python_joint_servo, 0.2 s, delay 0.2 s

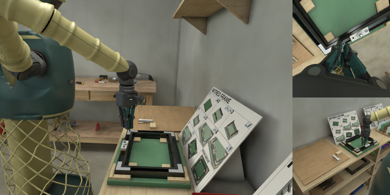R joints 138 51 29 119 -73 -60 -91, 629 -323 972, 0 1 -100, -66 -75 -1, 7. Torso joints 653. Camera 813 -1079 1294, -13 96 -25, 99 14 3
arm.servo_j([2.409, 0.891, 0.505, 2.085, -1.267, -1.046, -1.586])
arm.gripper.move(0.007)
torso.move(0.653)

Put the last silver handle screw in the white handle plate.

arm.servo_j([2.418, 0.946, 0.458, 2.091, -1.317, -1.048, -1.570])
arm.gripper.move(0.000)
